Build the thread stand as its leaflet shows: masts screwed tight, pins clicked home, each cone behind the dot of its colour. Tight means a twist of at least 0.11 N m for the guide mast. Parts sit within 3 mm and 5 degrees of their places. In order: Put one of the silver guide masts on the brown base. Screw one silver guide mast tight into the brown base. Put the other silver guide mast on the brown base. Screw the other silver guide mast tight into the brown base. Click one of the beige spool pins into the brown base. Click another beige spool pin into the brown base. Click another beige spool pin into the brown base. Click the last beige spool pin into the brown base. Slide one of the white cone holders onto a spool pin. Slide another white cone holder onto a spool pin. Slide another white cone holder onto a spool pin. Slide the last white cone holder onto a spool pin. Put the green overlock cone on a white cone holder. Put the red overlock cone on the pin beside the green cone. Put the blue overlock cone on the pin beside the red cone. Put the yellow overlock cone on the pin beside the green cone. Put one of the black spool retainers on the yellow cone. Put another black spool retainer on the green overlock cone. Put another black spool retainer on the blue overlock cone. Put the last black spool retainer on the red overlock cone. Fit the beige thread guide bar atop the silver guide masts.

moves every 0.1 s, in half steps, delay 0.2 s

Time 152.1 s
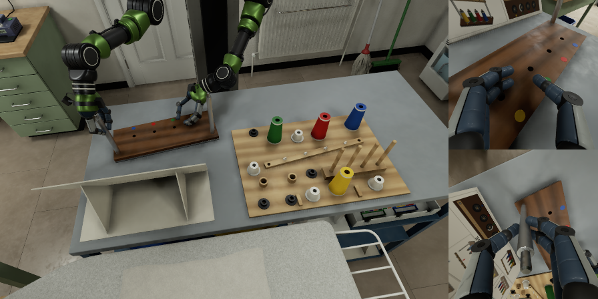C553 R395664398500600500513500599006t500488644i512512646m488509645e426614497 L453694435448550431420500560030t500524645i512477647m488477646e530614524

hold
Rt500511495i500491497m500492497 Lm500491502
Rt500499500i500499500m500499500
Rt500499500i500501500m500501500
Rt500498500i500503500m500502500
Rt500497499i500504499m500503499
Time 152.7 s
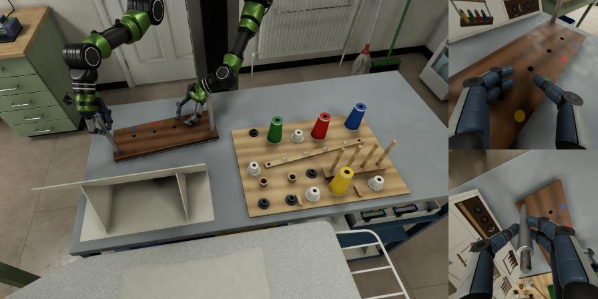C553 R395664398500600499513501599008t500486645i512513646m488510646e426614497 L453694435448550431420500560030t500524645i512477647m488477646e530614524

Rt500492500i500508500m500510500
R501500502t500488500i500510500m500515499
R501500502500500500500t500491501m500516500
Ri500505500m500508500
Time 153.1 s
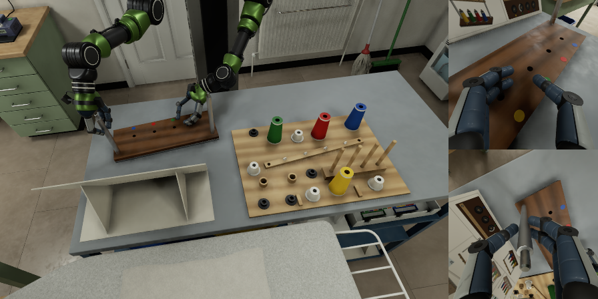C553 R394663398500600499513501599020t500480645i512519646m488517646e426614497 L453694436448550431420500560031t500524645i512477647m488476646e530614524

Rm500502501 Lm500493502
R503500503500478500500
R503500503503440501500
R503500503503402501500m500499500
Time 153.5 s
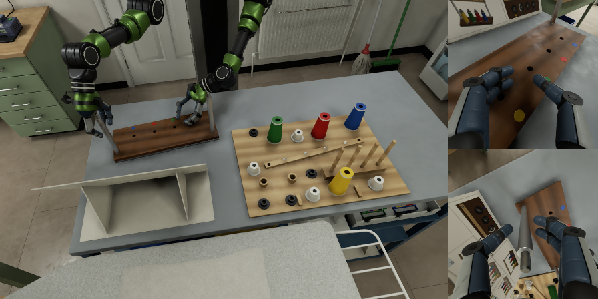C553 R394663398500600499511501599036t500474645i512525646m488527647e426614497 L453694436448550431420500560031t500524645i512477647m488476646e530614524

R503498503500380500500
R505498502499374498500
R504498500499372498500
R504498500499372498500
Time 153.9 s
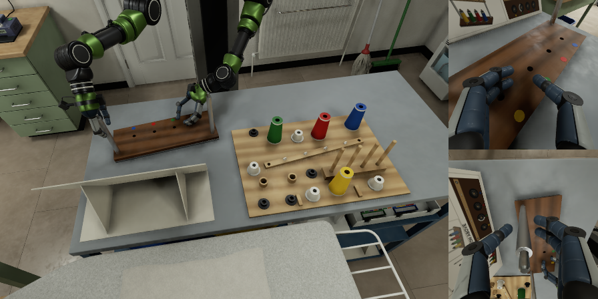C553 R395664399499600500453499588035t500474645i512525646m488527647e422612493 L453694436448550431420500560031t500524645i512477647m488476646e530614524

R503498501499372498500
R502498504499372498500
R502498504502372499500
R502496504502394499500 Lm500493503
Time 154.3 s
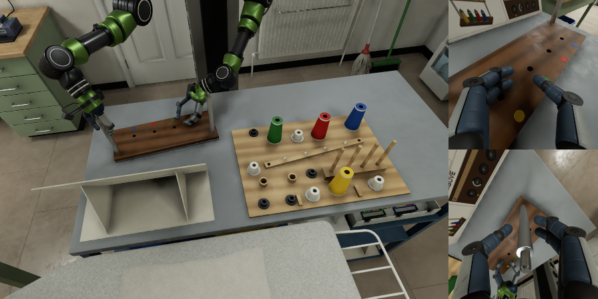C553 R395664399499600500409500542035t500474645i512525646m488527647e416606483 L453694436448550431420500560031t500524645i512477647m488477646e530614524

R503496503502434499500
hold
R501498502500492500500
R501498502t500504500i500496500m500495500
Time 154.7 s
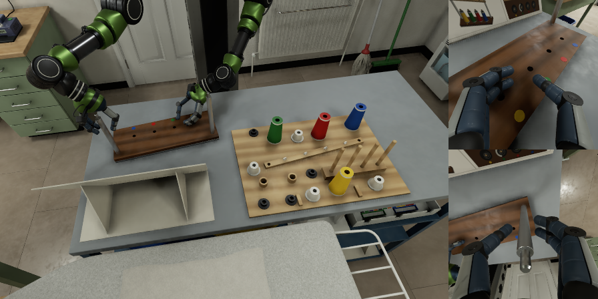C553 R395663399500600500401500488035t500474645i512525646m488527647e414601476 L453694435448550431420500560030t500524645i512477647m488477647e530614524

hold
Rt500504500i500496500m500495500 Lm500493502
Rt500504500i500496500m500495500
Rt500504500i500496500m500495500
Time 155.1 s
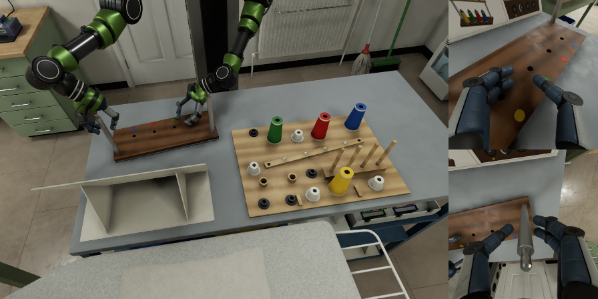C553 R395663399500600500401500487028t500477645i512522646m488522647e414601476 L453694436448550431420500560030t500524645i512477647m488477647e530614524

Rt500504500i500496500m500495500
Rt500504500i500496500m500495500
Rt500504500i500496500m500495500
Rt500504500i500496500m500495500
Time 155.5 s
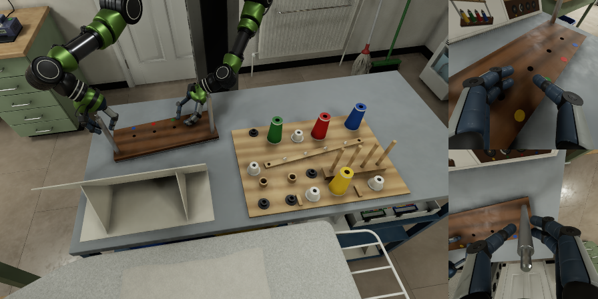C553 R395663399500600500401500487018t500482645i512518646m488517647e414601476 L453694436448550431420500560030t500524645i512477647m488477647e530614524

Rt500504500i500496500m500495500 Lm500493501
Rt500504500i500496500m500495500
Rt500499500i500501500m500495500
R503498501500518500500t500508497i500494498m500493497 Lm500493502
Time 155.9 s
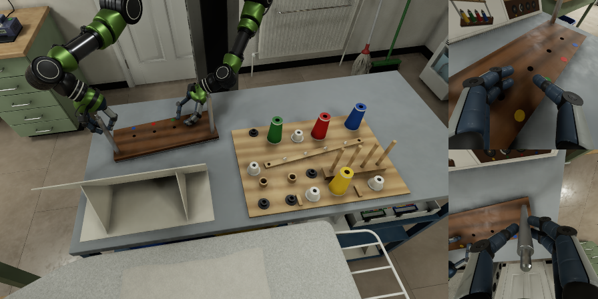C553 R395663399500600500401500487010t500486646i512514647m488512647e414601476 L453694435448550431420500560030t500524645i512477647m488477646e530614524

R502500499500550500500t500518491i500487494m500487493
R502500499500582500500t500519491i500486494m500487493
R501498497500598500500t500516492i500488495m500489495
R501496497498604501500t500517492i500487495m500488495
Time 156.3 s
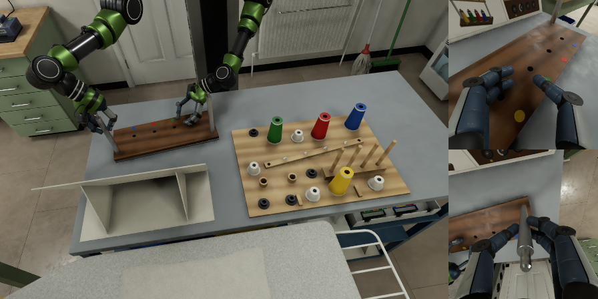C553 R395664399500600500400500502006t500487644i512513646m488509646e415603479 L453694435448550431420500560031t500524645i512477647m488477646e530614524

R499496498497606499500t500518491i500486494m500487494
R499496498497606499500t500520490i500484493m500485493
R497496499497606499500t500521489i500483493m500484493
R497496499498606501500t500522488i500482492m500484492
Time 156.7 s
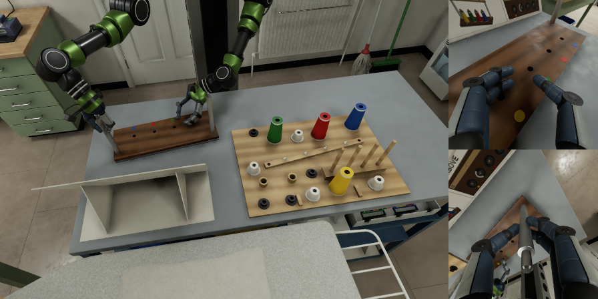C553 R395664399500600500423500564006t500488644i512512645m488509646e419609488 L453694435448550431420500560031t500524645i512477647m488477646e530614524

R497498499498606501500
R497498499498606501500
R498496501498606501500
R498496501498588501500t500511495i500491497m500492497
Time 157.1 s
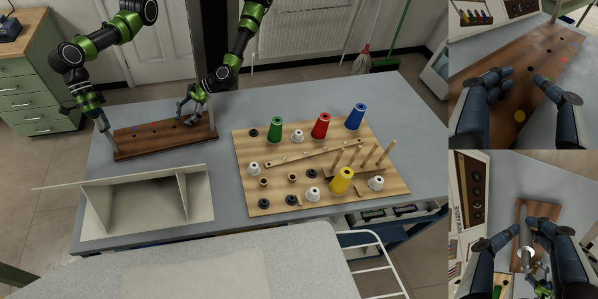C553 R395664398500600500466500594005t500488644i512512645m488509646e424613495 L453694435448550431420500560030t500524645i512477647m488477646e530614524

R498496501498556501500t500499500i500499500m500499500 Lm500493503
Rt500498500i500501500m500501500
Rt500498500i500503500m500503500
Rt500497500i500504500m500503500
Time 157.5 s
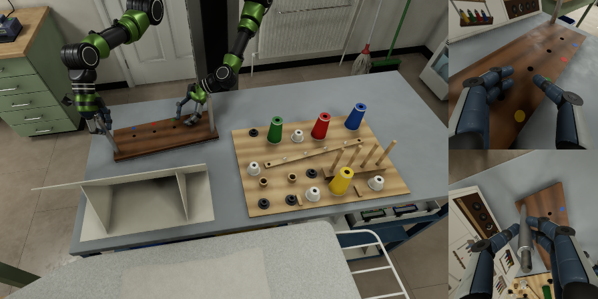C553 R395663398500600499512501599009t500486644i512513646m488510646e426614497 L453694436448550431420500560030t500524645i512477647m488477647e530614524

Rt500492501i500508500m500511500
Rt500489501i500513500m500516500
Ri500509500m500517499
Rt500494500m500508500 Lm500493502
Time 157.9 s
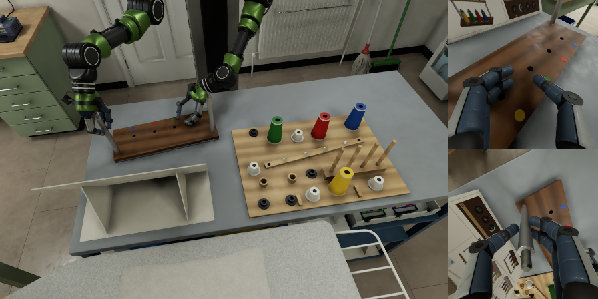C553 R394663398500600499513501599024t500479645i512521646m488519646e426614497 L453694436448550431420500560030t500524645i512477647m488477647e530614524

Rm500501500
R503500501501478502500
R503500503501440502500 Lm500493501
R503500503501402502500
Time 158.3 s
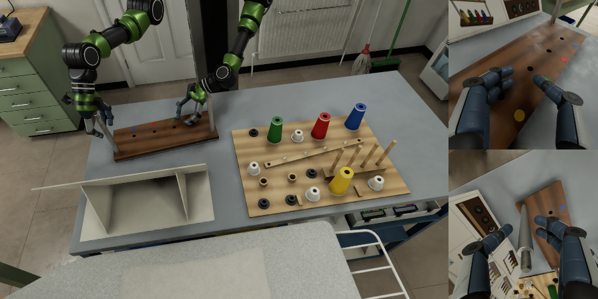C553 R394663398500600499513501599036t500473645i512526646m488527646e426614497 L453694436448550431420500560030t500524645i512477647m488477647e530614524

R503498503500382500500
R503498501499374498500
R503496501499372498500 Lm500493502
R503496503499372498500
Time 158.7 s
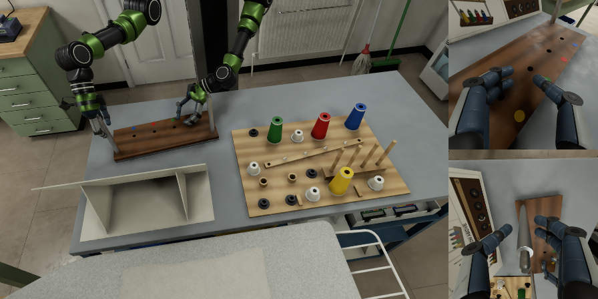C553 R395664399499600500461499592036t500473645i512526646m488526646e422612493 L453694435448550431420500560031t500524645i512477647m488477646e530614524

R503498503500372500500
R504498505502372499500
R504498505502372499500
R504496505501394497500
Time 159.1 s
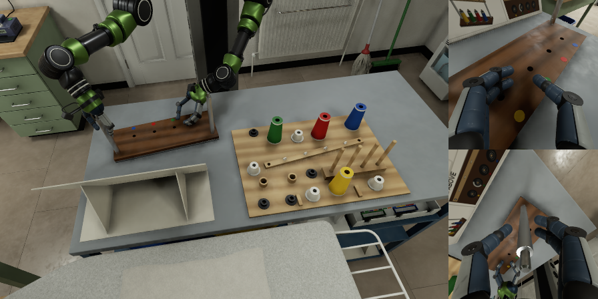C553 R395664399499600499410499543036t500473645i512526646m488526646e417606483 L453694435448550431420500560031t500524645i512477647m488477646e530614524

R503496503501432497500
hold
hold
R501498502t500504500i500496500m500496500
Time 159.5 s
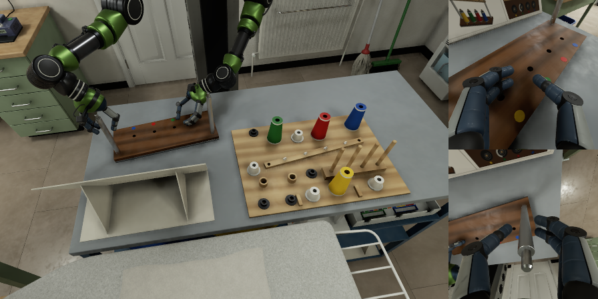C553 R396664399500600499401500488036t500473645i512526646m488526646e414601476 L453694435448550431420500560031t500524645i512477647m488477646e530614524

hold
Rt500504500m500496500
Rt500504500i500496500m500496500 Lm500494503
Rt500504500i500496500m500496500
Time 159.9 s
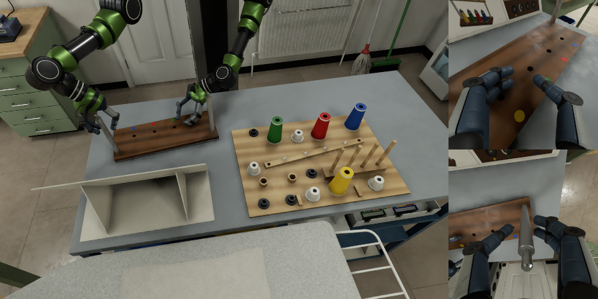C553 R396663399500600500401500486029t500477645i512523646m488523646e414601475 L453694435448550431420500560031t500524645i512477647m488477646e530614524

Rt500504500m500496500
Rt500504500i500496500m500496500
Rt500504500i500496500m500496500 Lm500493502
Rt500504500m500496500
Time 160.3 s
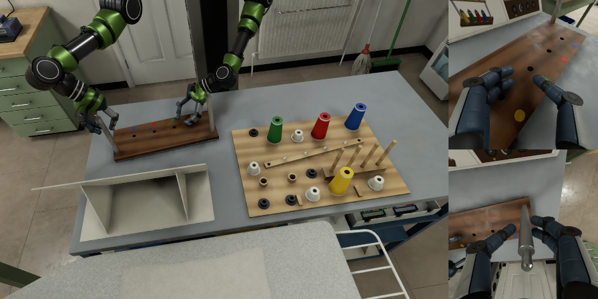C553 R396663399500600500401500487021t500481645i512519646m488519646e414601475 L453694436448550431420500560030t500524645i512477647m488477647e530614524

Rt500504500i500496500m500496500
Rt500504500i500496500m500496500
Rt500504500i500496500m500496500
Rt500499500i500501500m500496500
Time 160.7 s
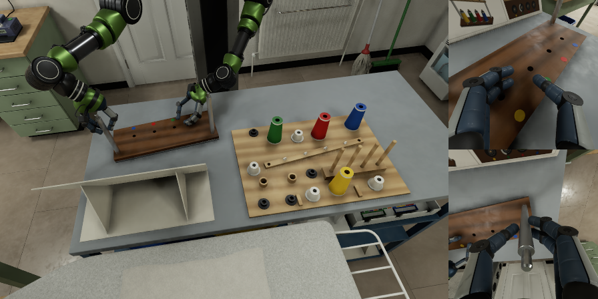C553 R396663399500600500401500487012t500485645i512515646m488514646e414601475 L453694436448550431420500560030t500524645i512477647m488477647e530614524

Rt500504498i500497499m500497499
Rt500514494i500489496m500491496 Lm500493501
Rt500518491i500486494m500488494
R501498502500518500500t500516493
R500498500500550500500t500516493i500486495m500488495
R500498500500582500500t500516493
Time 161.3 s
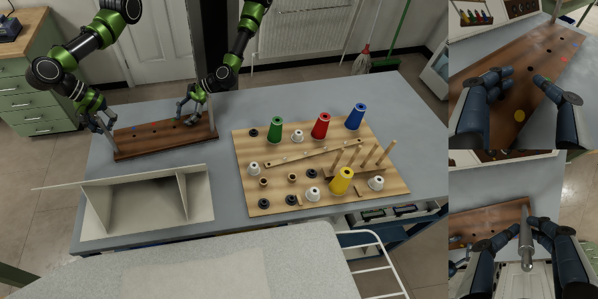C553 R396664399500600500401500488007t500488644i512513646m488511646e414601476 L453694435448550431420500560030t500524645i512477647m488477646e530614524

R500498500500600500500t500516492i500486495m500488495
R500498500498606501500t500519490i500485493m500486494 Lm500493502
R500498500498606501500t500521489i500483492m500485493
R498498501498606501500t500522488i500482492m500484493
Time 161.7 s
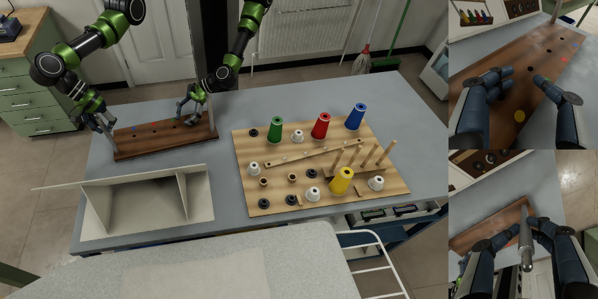C553 R396664399500600500407500537006t500488644i512513646m488511646e417606483 L453694435448550431420500560030t500524645i512477647m488477646e530614524

R498498501500606500500
R498498501500608500500
R498498501498608501500
R496498502498608501500 Lm500493503
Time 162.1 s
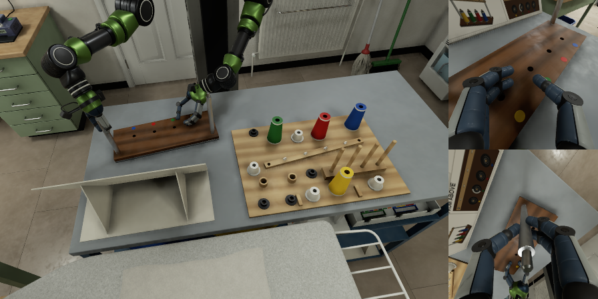C553 R395664398500600500439500579006t500488644i512512646m488510645e421611492 L453694435448550431420500560030t500524645i512477647m488477646e530614524

R497498503498606501500
R497498503498588501500
R499498503499556503500
R499498503499526503500
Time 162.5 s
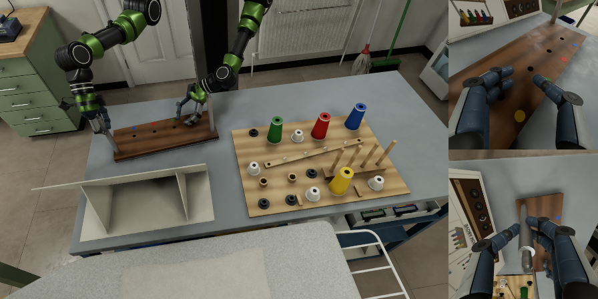C553 R395664398501600500496500600005t500488644i512512646m488510645e426614496 L453694435448550431420500560030t500524645i512477647m488477647e530614524

hold
hold
hold
Rt500517492i500487494m500488495
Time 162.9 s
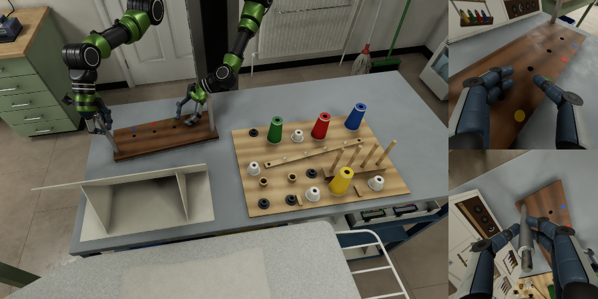C553 R395664398500600499513501599006t500488644i512512646m488510646e426614497 L453694435448550431420500560030t500524645i512477647m488477647e530614524

Rt500506498i500495499m500496499
Rt500499500i500501500m500501500 Lm500492502
Rt500498500i500502500m500502500
Rt500497500i500503500m500503500
Rt500497500i500504500m500504500
Rt500488500i500512500m500514500
Rt500488500i500510500m500516500
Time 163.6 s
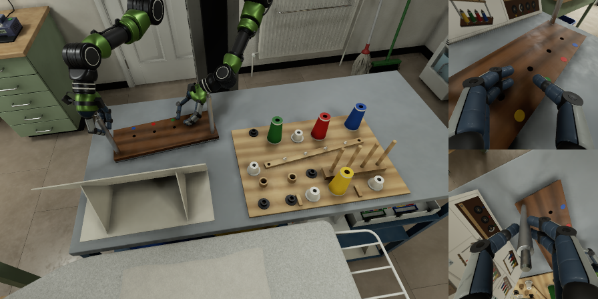C553 R395663398500600499513501599012t500485645i512515646m488513646e426614497 L453694436448550431420500560031t500524645i512477647m488477647e530614524

Rt500491500m500511500
Rm500504500
R503498501500494500500
R503498501500460500500m500499500 Lm500493501
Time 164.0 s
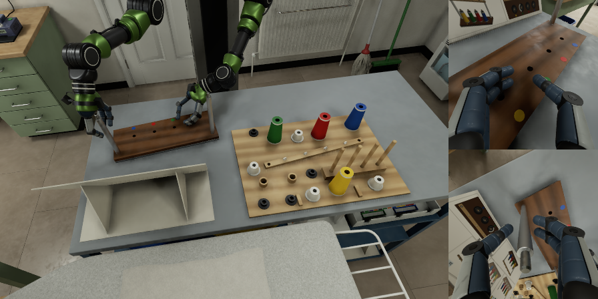C553 R394664398500600500513500599036t500473645i512525646m488527646e426614497 L453694436448550431420500560031t500524645i512477647m488477647e530614524

R503498503500420500500
R503498503500388500500
R503498503500376500500
R504498500499372498500
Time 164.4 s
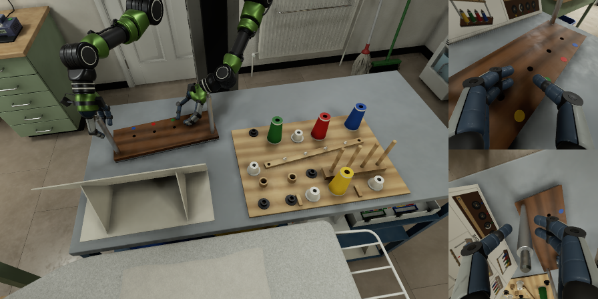C553 R395664398499600500487500599036t500473645i512526646m488526646e424613495 L453694435448550431420500560031t500524645i512477647m488477646e530614524

R503498501499372498500
R503496501499372498500 Lm500494502
R503496503499372498500
R503496503500372500500
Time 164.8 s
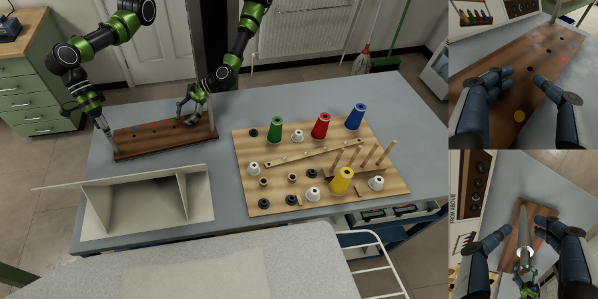C553 R395664399499600500424500565036t500473645i512526646m488526646e418609487 L453694435448550431420500560031t500524645i512477647m488476646e530614524

R503496503502378499500
R503496503502414499500
R502496504502452499500 Lm500494503
R502498504
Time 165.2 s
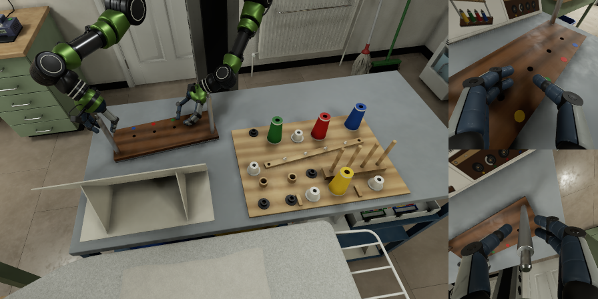C553 R395663399500600499400500494036t500473645i512526646m488526646e414602477 L453694435448550431420500560031t500524645i512477647m488477646e530614524

Rt500503500i500496500m500497500
Rt500504500m500496500
Ri500496500
Rt500504500i500496500m500496500
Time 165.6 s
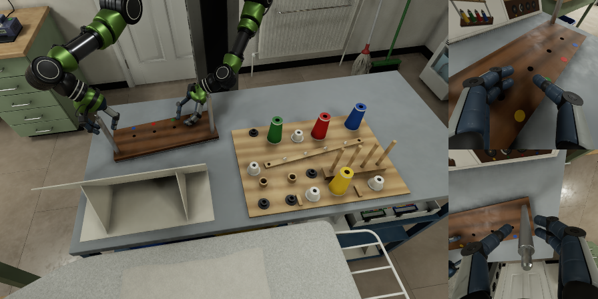C553 R396663399500600500401500486032t500475645i512523646m488524646e414601475 L453694436448550431420500560030t500524645i512477647m488477647e530614524

Rt500504500i500496500m500496500
Ri500496500
Rt500504500i500496500m500496500
Ri500496500m500496500
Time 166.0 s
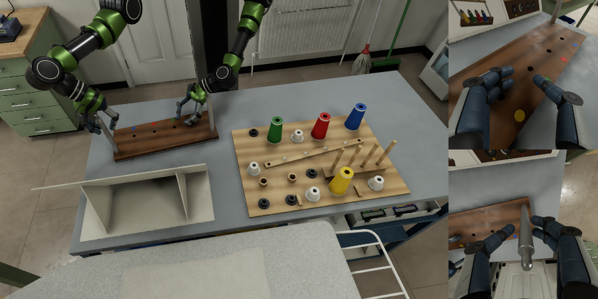C553 R396663399500600500401500486024t500479645i512519646m488520646e414601475 L453694435448550431420500560030t500524645i512477647m488477647e530614524

Rt500504500i500496500
Rt500504500i500496500m500496500 Lm500493501
Ri500496500m500496500
Rt500504500i500495500
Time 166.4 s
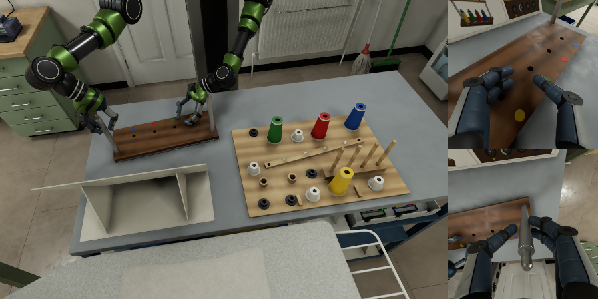C553 R395663399500600500401500486014t500484645i512515646m488516646e414601475 L453694435448550431420500560030t500524645i512477647m488477647e530614524

Ri500501500m500496501
Rt500499501m500496501
R501498502500506500500t500499500i500498499m500501500 Lm500494502
R501500502500534500500t500509496i500490497m500494497
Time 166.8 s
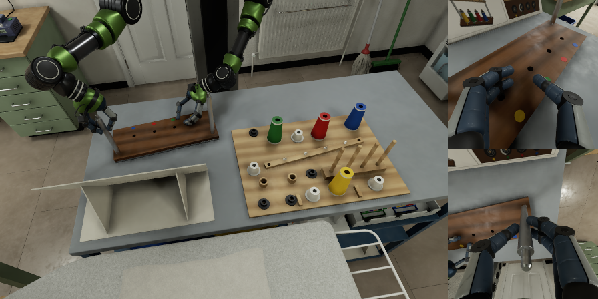C553 R395663399500600500401500486011t500486645i512514647m488513647e414601475 L453694435448550431420500560031t500524645i512477647m488477646e530614524

R501500502500568500500t500517492i500485494m500488494
R503500501500592500500t500515493i500488495m500489495
R500498500499604498500t500516493i500487495m500488495
R500498500497606499500t500518492i500485494m500487495
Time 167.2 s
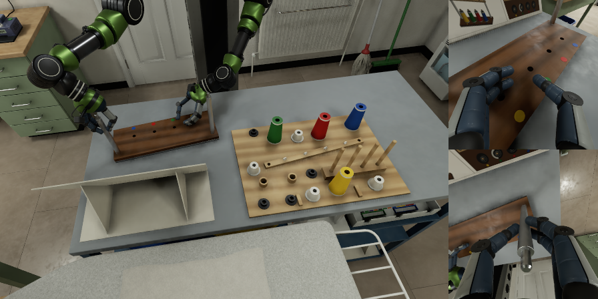C553 R395664399500600500401500516007t500487644i512511646m488511646e415604480 L453694435448550431420500560031t500524645i512477647m488477646e530614524

R500498500497606499500t500520490i500483493m500486494
R500498500498606501500t500522489i500482492m500484493
R500498500498606501500
R500498500498608501500 Lm500494503
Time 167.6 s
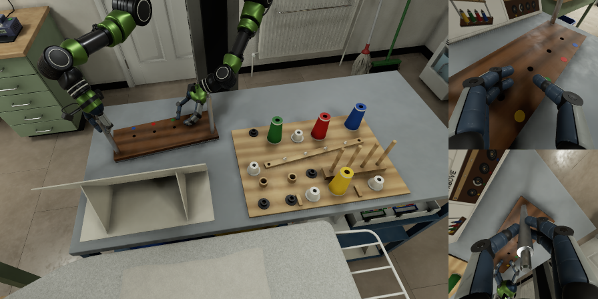C553 R395664399500600500428500569006t500487644i512511646m488510646e419610489 L453694435448550431420500560031t500524645i512477647m488477646e530614524

R498498501498608501500m500485493
R498498501498608501500
R498498501498600501500t500517492i500486494m500489495
R498498501498572501500t500506498i500495499m500496499
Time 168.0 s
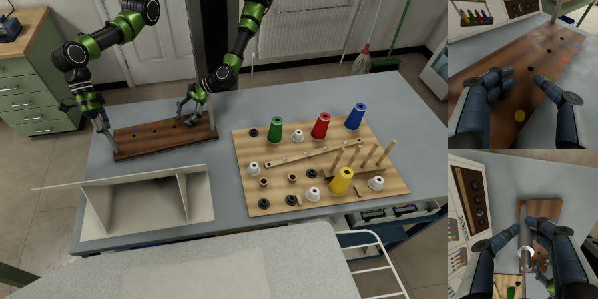C553 R395664398500600500481500598005t500488644i512511646m488510645e424613495 L453694435448550431420500560030t500524645i512477647m488477647e530614524

Rt500499500i500501500m500501500
Rt500498500i500502500m500502500 Lm500493502
Rt500497500i500503500m500503500
Rt500496500i500504500m500504500
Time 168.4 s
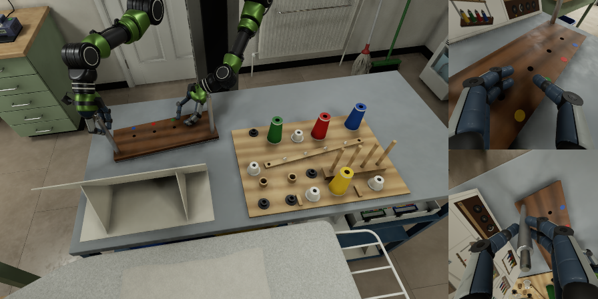C553 R395664398500600499512500599009t500485645i512512646m488512646e426614497 L453694436448550431420500560030t500524645i512477647m488477647e530614524

Rt500487500i500514500m500514500
Rt500490500m500515500 Lm500493501
Ri500509500m500510500
Rm500503500
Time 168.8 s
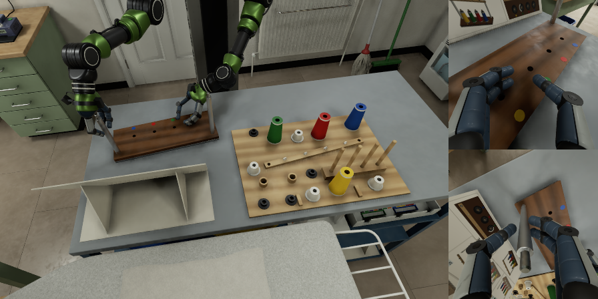C553 R394664398500600499512501599030t500475645i512522646m488523646e426614497 L453694436448550431420500560031t500524645i512477647m488477647e530614524

R503498501500494500500
R503498503500460500500 Lm500494502
R503498503500422500500t500499500
R503498503500390500500
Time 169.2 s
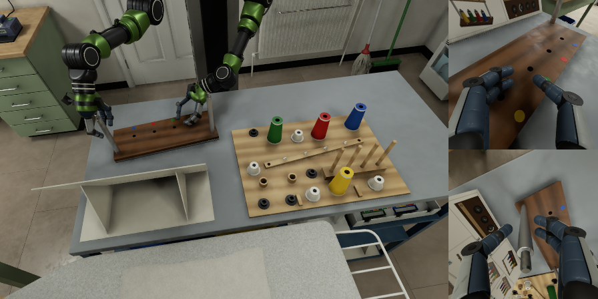C553 R395664398500600500507500600035t500474645i512526646m488526646e426614497 L453694435448550431420500560031t500524645i512477647m488477646e530614524

R503498501500376500500
R503498501500372500500
R503498501499372498500
R503498503499372498500
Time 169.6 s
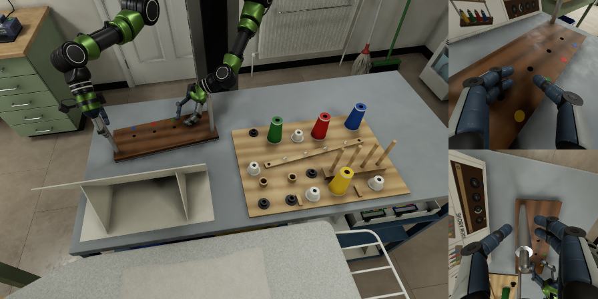C553 R395664399499600500445499583036t500473645i512526646m488526646e421611492 L453694435448550431420500560031t500524645i512477647m488477646e530614524

R503498503499372498500
R504496505500372500500
R504496505502378499500
R504496505502412499500
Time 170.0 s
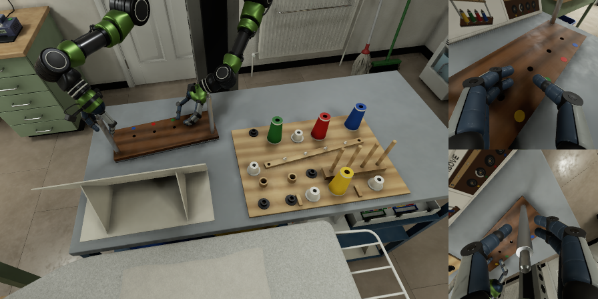C553 R395664399499600499401499516036t500473645i512526646m488526646e416605482 L453694435448550431420500560031t500524645i512477647m488477646e530614524

hold
hold
Rt500503500i500496500m500497500 Lm500494502
Rm500496500
